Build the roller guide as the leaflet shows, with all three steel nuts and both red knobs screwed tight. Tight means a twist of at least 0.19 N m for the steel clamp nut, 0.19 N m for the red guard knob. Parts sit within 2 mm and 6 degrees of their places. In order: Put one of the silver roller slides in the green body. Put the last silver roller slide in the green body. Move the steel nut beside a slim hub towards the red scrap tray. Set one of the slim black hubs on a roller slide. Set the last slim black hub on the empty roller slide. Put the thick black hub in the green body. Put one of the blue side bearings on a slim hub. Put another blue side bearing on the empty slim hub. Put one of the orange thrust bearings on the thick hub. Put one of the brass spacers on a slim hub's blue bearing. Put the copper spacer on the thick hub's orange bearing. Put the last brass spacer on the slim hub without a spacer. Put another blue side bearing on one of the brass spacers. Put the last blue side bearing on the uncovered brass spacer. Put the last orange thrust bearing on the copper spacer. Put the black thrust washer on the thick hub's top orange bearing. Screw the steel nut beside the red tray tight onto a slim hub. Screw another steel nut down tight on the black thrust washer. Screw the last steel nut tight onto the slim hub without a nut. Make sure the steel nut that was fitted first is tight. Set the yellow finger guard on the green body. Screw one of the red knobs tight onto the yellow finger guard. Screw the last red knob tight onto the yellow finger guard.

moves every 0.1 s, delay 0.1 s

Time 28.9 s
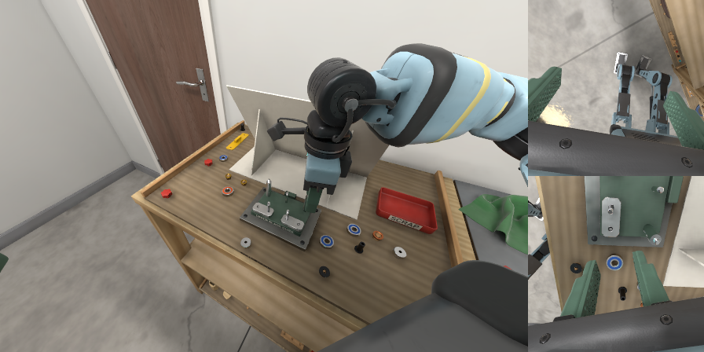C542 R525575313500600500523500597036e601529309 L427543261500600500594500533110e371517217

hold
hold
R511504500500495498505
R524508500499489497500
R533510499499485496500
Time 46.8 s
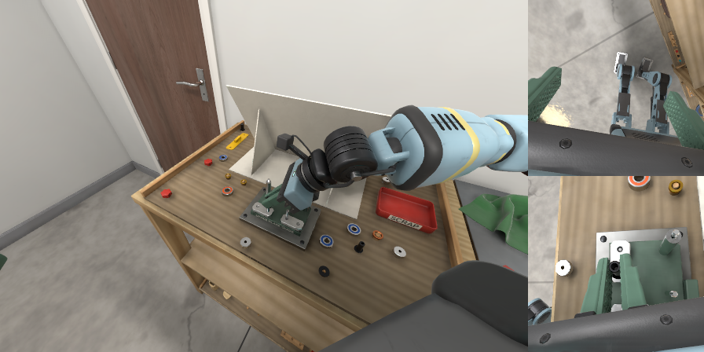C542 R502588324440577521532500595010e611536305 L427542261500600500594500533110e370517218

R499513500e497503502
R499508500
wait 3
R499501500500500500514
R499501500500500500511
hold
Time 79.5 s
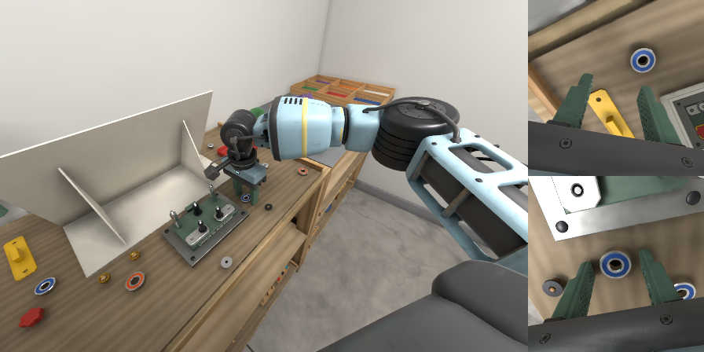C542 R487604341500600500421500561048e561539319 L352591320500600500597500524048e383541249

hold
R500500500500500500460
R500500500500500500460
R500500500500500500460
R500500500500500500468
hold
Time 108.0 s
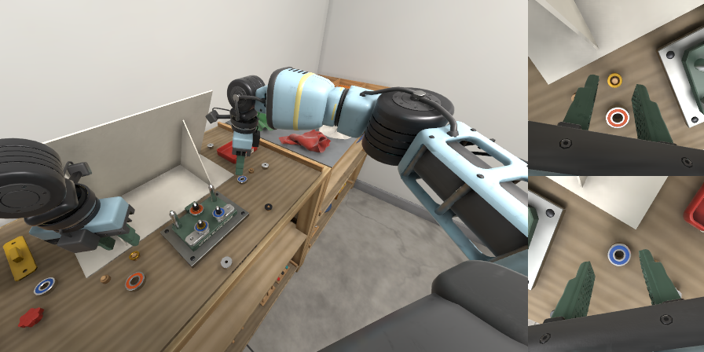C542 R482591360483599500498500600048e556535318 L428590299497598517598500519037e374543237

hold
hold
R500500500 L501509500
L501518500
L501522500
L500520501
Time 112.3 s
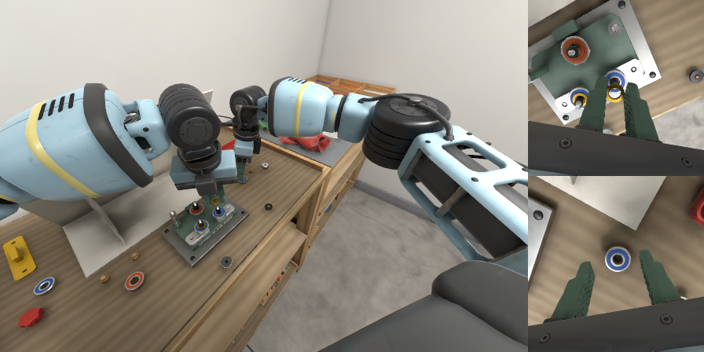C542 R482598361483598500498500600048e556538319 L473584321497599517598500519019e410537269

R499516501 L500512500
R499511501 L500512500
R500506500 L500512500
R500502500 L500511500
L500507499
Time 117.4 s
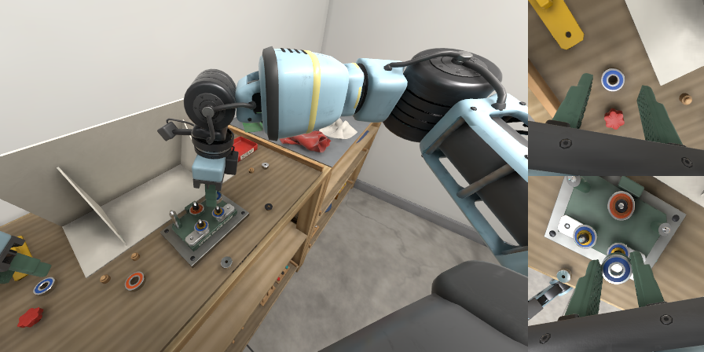C542 R472581319483598500498500600030e558524317 L392593283497599517598500519049e363546204

R499514501 L500523499
R499512500 L500518499
R500510500 L499511499e500500499
R500509500 L500505500
R500509500 L500502500
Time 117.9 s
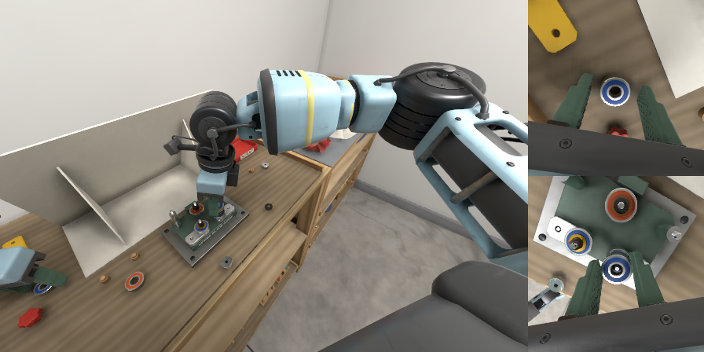C542 R472587320483598500498500600030e558527317 L392603283497599517598500519049e363547203

R500506500
hold
hold
hold
R500500500500500500515 L500500500500500500460
R500500500500500500511 L500500500500500500460
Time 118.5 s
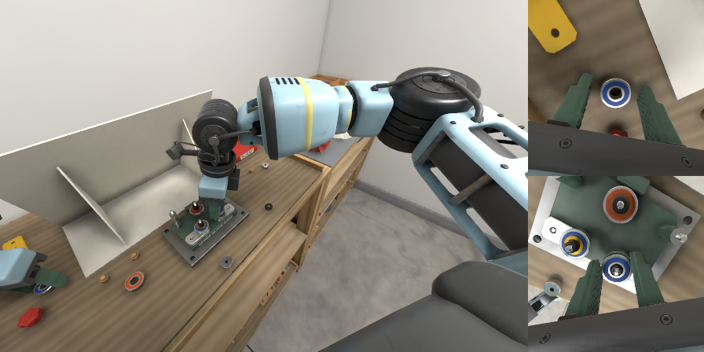C542 R472590320483598500498500600035e558528318 L392603283497598517598500519041e363547203

L500500500500500500460
hold
R500498500 L500498500
R500489500 L500487500
R502479500 L503476500
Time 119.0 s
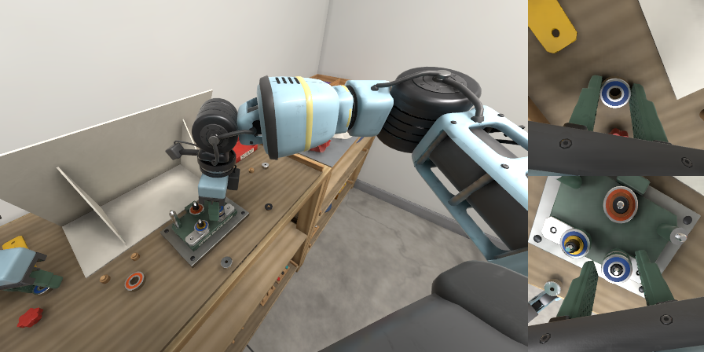C542 R472588320483598500498500600041e558527317 L392601283497598517598500519030e363547203

R513475502500500498500 L516470499
R525476505500500496500 L531471500500502500500
R538482508500500495500 L543477505500503501500
R547487511500500495500e535490496 L550484510500503500500e509491538
R551493511500500494500 L551487516500503500500e512491544
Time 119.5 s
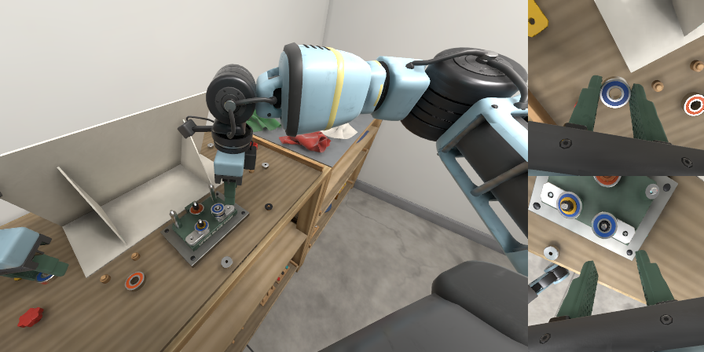C542 R487577323489599500498500600041e570521316 L409588285497598518599500515030e365543214

R551495510500500494500 L550487519500504500500e517491548
R550497509500500494500 L549488521499504500500e521491549
R548497509500500494500 L549488522500504500500
R539497506500500495500 L549487523500503499500
R528497504 L548487524500503499500
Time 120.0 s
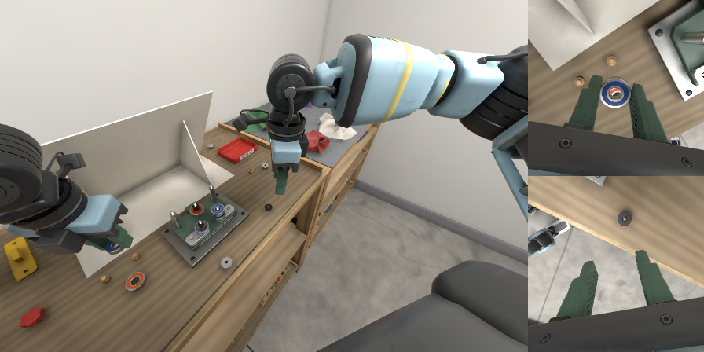C542 R513576328499600500498500600041e589521312 L436582297498599517600500509030e377539241

R514498502 L548487525501504500500
R504499501500500499500 L548488525501504500500e537488538
L545491523500503500500e536488532
L541494520500502500500
L528503513501502500500
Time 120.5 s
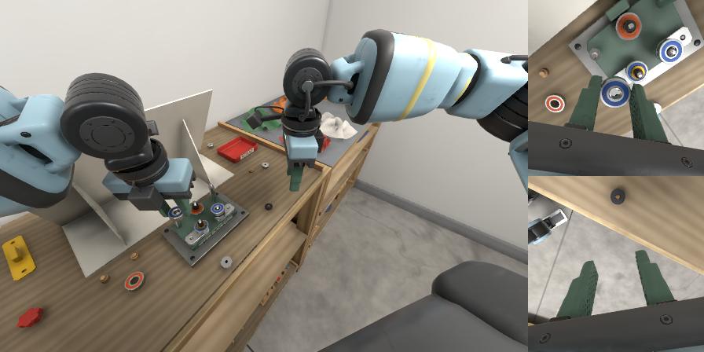C542 R516574328500600501498499600041e592521311 L462575309499599517600501503030e397533261

L513513506
L503511502
L500504501
L500501500
hold
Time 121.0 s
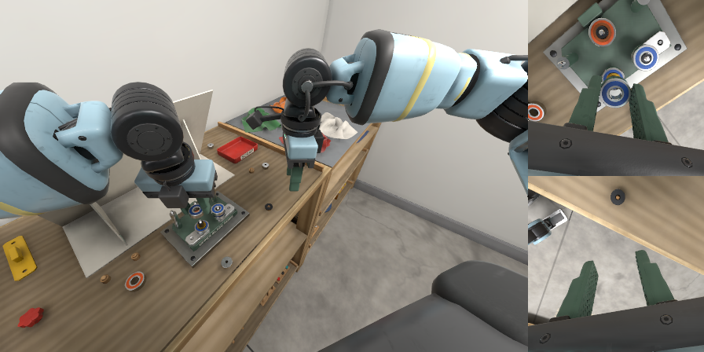C542 R516574328500600500498500600041e592521311 L465579311499598518600501502030e400535263

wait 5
L499500500
hold
hold
hold
L500506500
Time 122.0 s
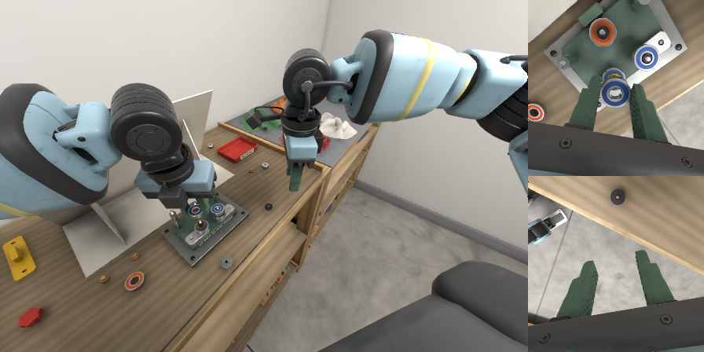C542 R516574328500600500498500600041e592521311 L465579311499598518600501502030e399535263

L499513500
L499514500
L500512500
L501511500
L501510500
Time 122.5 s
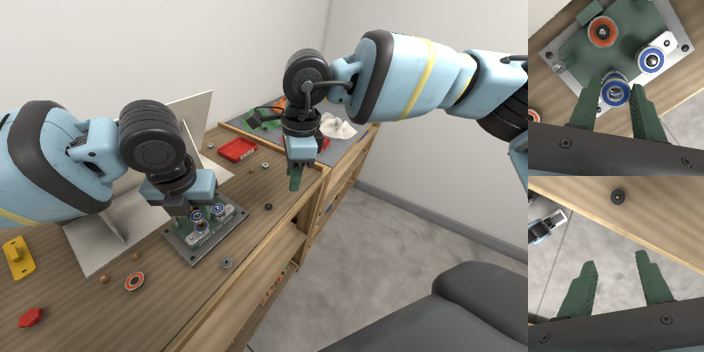C542 R516574328500600500498500600041e592521311 L465585311499598518600501502030e399539263

L501509500
L500509500
hold
hold
hold
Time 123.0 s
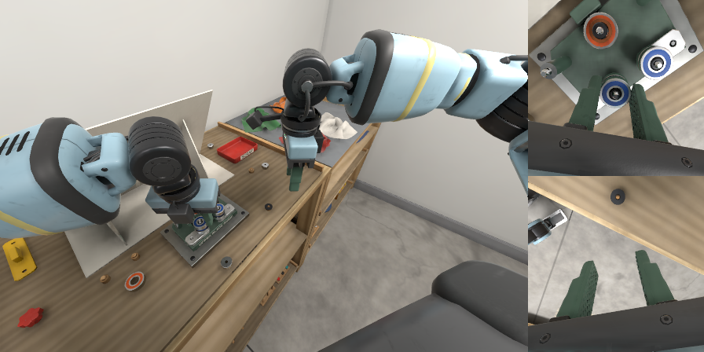C542 R516574328500600500498500600041e592521311 L465589311499598518600501502030e399541263

L500500500500500500521
hold
hold
hold
L500494500
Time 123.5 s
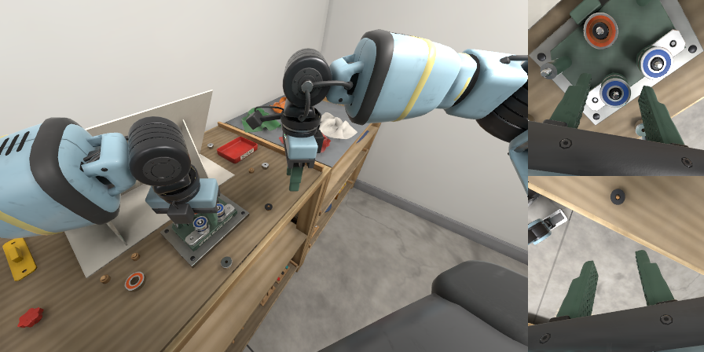C542 R516574328500600500498500600041e592521311 L465589311499598518600501502051e399541263

L501485500
L497479497499500500500e497486497
L489480490498500500500
L479487481497500500500
L469498472495500500500
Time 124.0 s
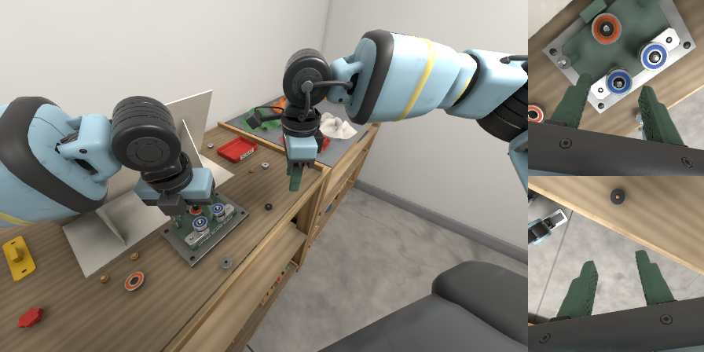C542 R516574328500600500498500600041e591521311 L462581308499599516600500502051e395536259

L463506467493500499500
L461510466493500499500
L462511467493500500500e471506468
L464512469493500500500e473505467
L472513476495500500500e480506473
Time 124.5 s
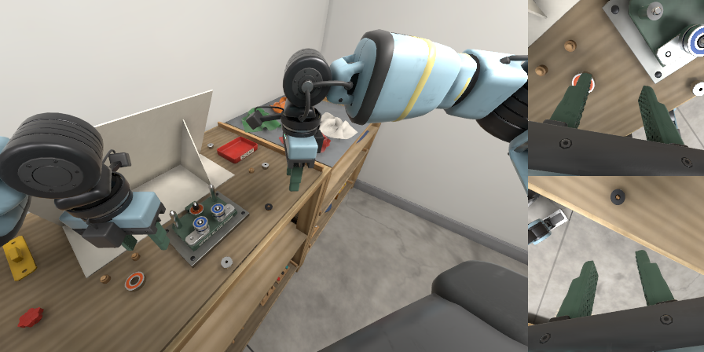C542 R516574328500600500498500600041e592521311 L442585291500600504600500502051e378540242

L483517485497500500500
L492514493498500501500
L498507498
hold
hold
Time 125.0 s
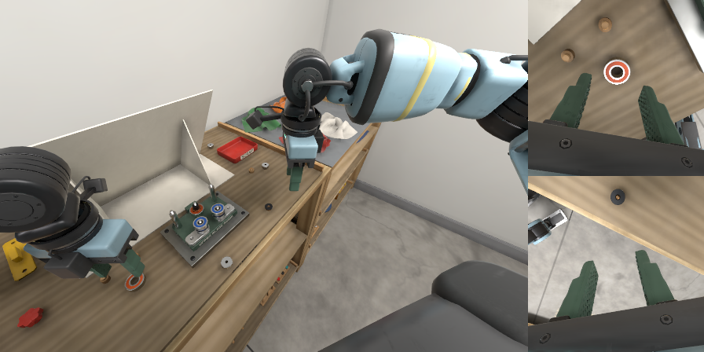C542 R516574328500600500498500600041e592521311 L435591285500600500600500502051e375543238

hold
L500510500
L501521500
L501525500
L501522500
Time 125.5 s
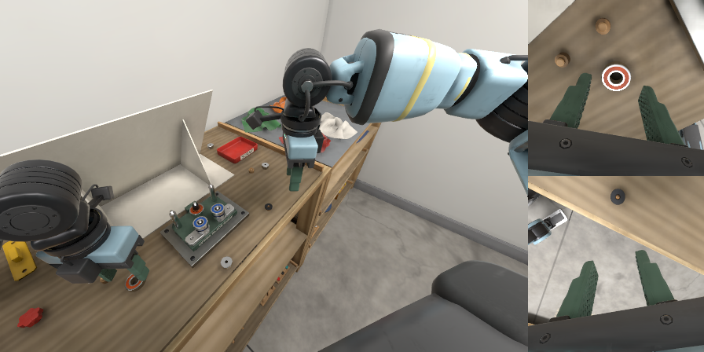C542 R516574328500600500498500600041e592521311 L436598285500600500600500502051e375546238

L500517500
L500512499
L500506500
L501502500500500499500
hold
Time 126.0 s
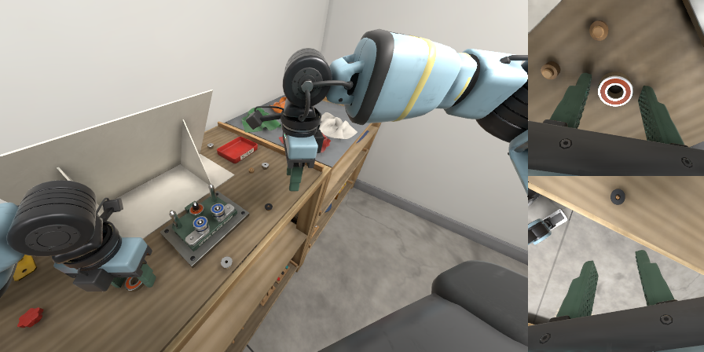C542 R516574328500600500498500600041e592521311 L436603285500600500600500502051e375550237

hold
L500500500500500500460
L500500500500500500460
L500500500500500500460
L500500500500500500466
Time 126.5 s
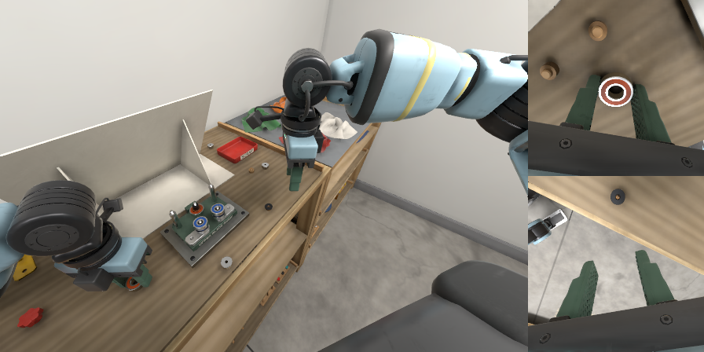C542 R516574328500600500498500600041e592521311 L436603285500600500600500502034e375550237

R499501500500501500500 L500498500
R494505502500505500500 L500489500
R489509504500510500500 L500477501
R486511504500514500500 L502465505e504480506
R485511504500516500500 L507458510e508475512
